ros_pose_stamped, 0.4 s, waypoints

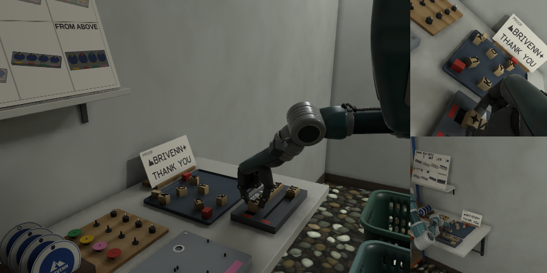R 346 -269 42, 0 0 -100, 100 -7 0, 10, tips 15 29 124, 15 63 125, 7 45 63, -10 42 56, -22 42 51. Base. Camera 87 390 412, 49 -83 -29, -87 -50 -3
pose: {position: {x: 0.3456, y: -0.2687, z: 0.0425}, orientation: {x: -0.732, y: -0.682, z: 0.000, w: 0.002}}
gripper: {position: 0.0101}
thumb: {thumb_x: 0.0153, thumb_y: 0.0288, thumb_z: 0.1243}
index: {index_x: 0.0152, index_y: 0.0629, index_z: 0.1253}
middle: {middle_x: 0.0069, middle_y: 0.0450, middle_z: 0.0627}
ring: {ring_x: -0.0097, ring_y: 0.0423, ring_z: 0.0562}
little: {little_x: -0.0217, little_y: 0.0417, little_z: 0.0507}
base: {forward: 0.0000, left: 0.0000, turn_left: 0.000}

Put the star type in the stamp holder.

pose: {position: {x: 0.3469, y: -0.2705, z: 0.0433}, orientation: {x: -0.738, y: -0.675, z: 0.007, w: -0.003}}
gripper: {position: 0.0000}
thumb: {thumb_x: 0.0161, thumb_y: 0.0390, thumb_z: 0.1213}
index: {index_x: 0.0162, index_y: 0.0539, index_z: 0.1227}
middle: {middle_x: 0.0068, middle_y: 0.0450, middle_z: 0.0627}
ring: {ring_x: -0.0099, ring_y: 0.0415, ring_z: 0.0571}
little: {little_x: -0.0211, little_y: 0.0408, little_z: 0.0512}
base: {forward: -0.0004, left: 0.0004, turn_left: -0.001}
